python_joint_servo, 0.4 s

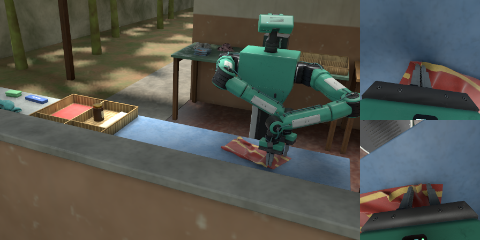R joints 96 -11 -114 87 97 -67 111, 448 182 14, 0 -2 -100, 26 96 -2, 34. L joints 87 33 -103 96 86 -76 -124, 597 145 21, 1 1 -100, -14 -99 -1, 2. Torso joints 564. Base. Camera 2111 306 903, -84 -35 -41, -40 92 2
right.servo_j([1.668, -0.195, -1.982, 1.520, 1.699, -1.165, 1.934])
right.gripper.move(0.034)
left.servo_j([1.525, 0.584, -1.799, 1.679, 1.492, -1.325, -2.170])
left.gripper.move(0.002)
torso.move(0.564)
base.move(0.000, 0.000, 0.000)

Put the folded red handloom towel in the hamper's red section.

right.servo_j([1.658, -0.206, -1.980, 1.498, 1.701, -1.165, 1.925])
right.gripper.move(0.045)
left.servo_j([1.525, 0.584, -1.799, 1.678, 1.493, -1.325, -2.171])
left.gripper.move(0.003)
